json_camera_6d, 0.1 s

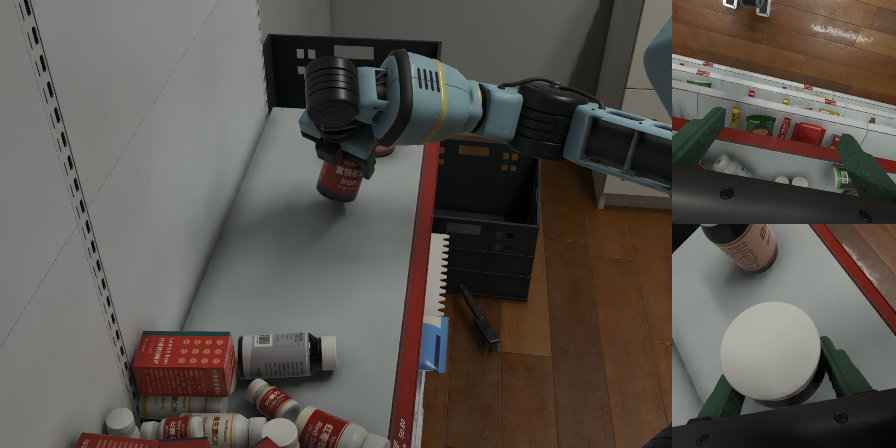R 17 -98 1279, 11 37 92, 86 42 -27, 65. L 189 298 544, 3 78 62, -15 62 -77, 110. Camera 806, -3 -78 -62
{"right": {"position": [0.017, -0.098, 1.279], "rotation": [0.491, -0.828, 0.270, 0.864, 0.423, -0.275], "gripper": 0.065}, "left": {"position": [0.189, 0.298, 0.544], "rotation": [0.988, 0.073, -0.133, -0.149, 0.621, -0.770], "gripper": 0.110}}

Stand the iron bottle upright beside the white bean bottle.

{"right": {"position": [0.036, -0.110, 1.298], "rotation": [0.314, -0.934, 0.170, 0.933, 0.270, -0.236], "gripper": 0.052}, "left": {"position": [0.189, 0.298, 0.544], "rotation": [0.988, 0.073, -0.133, -0.149, 0.621, -0.769], "gripper": 0.110}}
